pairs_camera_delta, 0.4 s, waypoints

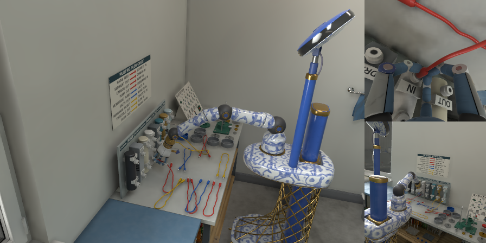R -156 263 1976, -42 76 50, -23 44 -87, 7, tips 0 -16 133, 8 7 129, -4 7 129. Base. Camera 1158, 2 -90 -43

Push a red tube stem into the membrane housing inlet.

position x=-10 y=-5 z=-1 rotation rx=+0.1 ry=-0.8 rz=+0.5 grip=+1 thumb thumb_x=+0 thumb_y=+20 thumb_z=-15 index index_x=-20 index_y=-13 index_z=-18 middle middle_x=+16 middle_y=-13 middle_z=-17 | base forward=+0 left=+0 turn_left=+0.0
